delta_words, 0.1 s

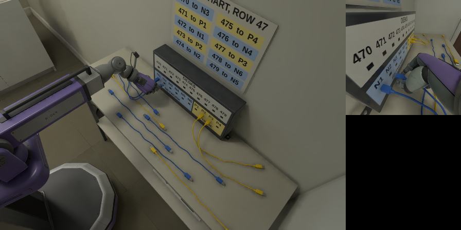R -35 792 716, 45 77 45, 71 0 -71, 0, tips 16 37 122, 16 64 122, 7 33 70, -8 29 64, -17 31 56. Base. Camera 873, 4 82 56, 100 -5 0

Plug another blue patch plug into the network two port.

R right 6 down 1 away 3 tipnear 1 ccw 1t502508497i501492498m500500499r500500499l500500501 B500500500
